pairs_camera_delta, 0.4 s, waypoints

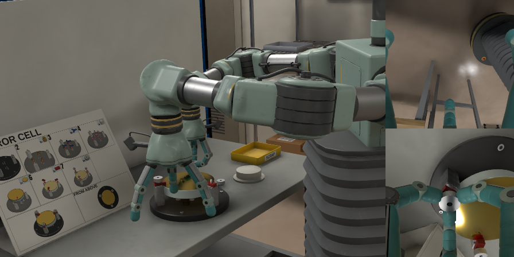R 2 112 1661, 6 96 27, -10 27 -96, 20, tips 0 -19 132, 16 9 132, -15 8 132. L -38 146 1089, 6 96 27, -2 -27 96, 142, tips 0 82 147, 71 -41 147, -71 -41 147. Base. Camera 647, -6 -96 -27

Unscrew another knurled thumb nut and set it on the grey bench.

R: position x=+0 y=-1 z=+0 rotation rx=-3.7 ry=-58.8 rz=-16.7 grip=-15 thumb thumb_x=+0 thumb_y=+5 thumb_z=-2 index index_x=-8 index_y=-5 index_z=-6 middle middle_x=+8 middle_y=-4 middle_z=-5 | L: position x=+0 y=+0 z=+0 | base forward=+0 left=+0 turn_left=+0.1
